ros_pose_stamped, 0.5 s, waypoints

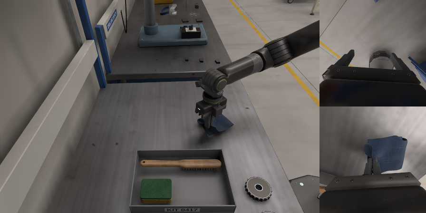R 469 -570 929, 0 0 -100, -97 25 0, 3. L 641 234 950, 0 0 -100, 0 -100 0, 110. Camera 1010 -242 1547, -50 -57 -65, -72 69 -5
right_pose: {position: {x: 0.4694, y: -0.5697, z: 0.9290}, orientation: {x: -0.614, y: 0.789, z: 0.000, w: 0.001}}
right_gripper: {position: 0.0028}
left_pose: {position: {x: 0.6412, y: 0.2335, z: 0.9497}, orientation: {x: -1.000, y: 0.000, z: 0.001, w: 0.001}}
left_gripper: {position: 0.1100}

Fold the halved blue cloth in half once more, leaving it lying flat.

right_pose: {position: {x: 0.4731, y: -0.5765, z: 0.9160}, orientation: {x: -0.608, y: 0.794, z: 0.002, w: 0.001}}
right_gripper: {position: 0.0045}
left_pose: {position: {x: 0.6413, y: 0.2336, z: 0.9496}, orientation: {x: -1.000, y: 0.000, z: 0.001, w: 0.001}}
